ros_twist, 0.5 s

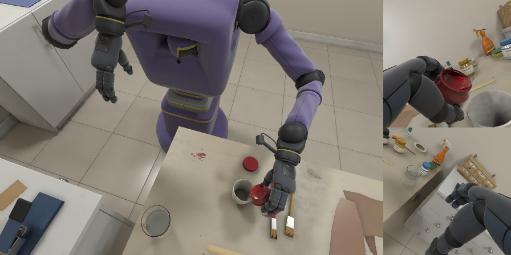R 538 -25 297, 0 0 -100, 100 0 0, 83, tips 17 -11 104, 26 92 107, 7 92 107. L 649 418 97, 57 -20 -80, -82 -18 -54, 53, tips 17 -5 106, 26 -74 107, 7 -74 107. Camera 841 268 649, -54 -17 -83, -31 95 0

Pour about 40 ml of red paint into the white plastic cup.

right_twist: {linear: {x: 0.000, y: 0.000, z: 0.000}, angular: {x: 0.00, y: 0.00, z: 0.00}}
right_gripper: {position: 0.083}
right_thumb: {thumb_x: 0.000, thumb_y: 0.000, thumb_z: 0.000}
right_index: {index_x: 0.000, index_y: 0.000, index_z: 0.000}
right_middle: {middle_x: 0.000, middle_y: 0.000, middle_z: 0.000}
left_twist: {linear: {x: 0.000, y: 0.003, z: -0.002}, angular: {x: 0.37, y: -0.14, z: 0.00}}
left_gripper: {position: 0.038}
left_thumb: {thumb_x: 0.000, thumb_y: 0.000, thumb_z: 0.000}
left_index: {index_x: 0.000, index_y: 0.000, index_z: 0.000}
left_middle: {middle_x: 0.000, middle_y: 0.000, middle_z: 0.000}
